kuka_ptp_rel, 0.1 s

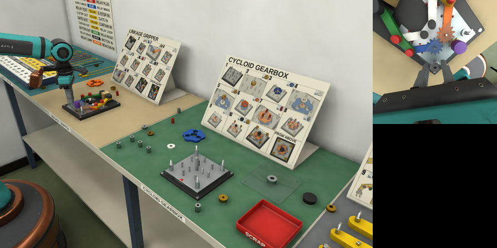R joints 32 -15 120 0 75 -158, 428 -227 898, 0 0 -100, -81 -59 0, 30. Base. Camera -473 -1258 1498, 77 39 -50, 44 -90 0

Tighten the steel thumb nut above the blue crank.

PTP_REL {A1 0.06, A2 -0.13, A3 0.10, A4 0.10, A5 -0.28, A6 2.08}
